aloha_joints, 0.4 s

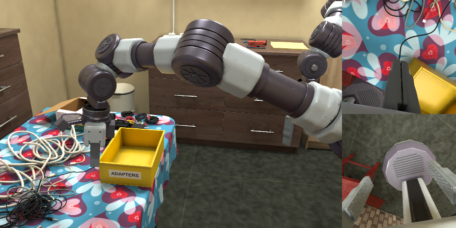R joints 125 2 -92 128 -66 26 -139, 307 31 822, 0 0 -100, 0 -100 0, 104. L joints -45 134 13 60 -65 39 159, 501 612 823, 5 10 -99, 90 -44 0, 0. Torso joints 483. Camera -164 846 1267, 75 -53 -40, -58 -82 0
[-0.784, 2.333, 0.232, 1.051, -1.138, 0.676, 2.769, 0.00, 2.180, 0.034, -1.610, 2.239, -1.153, 0.454, -2.424, 1.00, 0.483]

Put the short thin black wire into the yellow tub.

[-0.688, 2.330, 0.228, 1.156, -1.171, 0.639, 2.739, 0.00, 2.180, 0.034, -1.610, 2.239, -1.153, 0.454, -2.424, 1.00, 0.483]
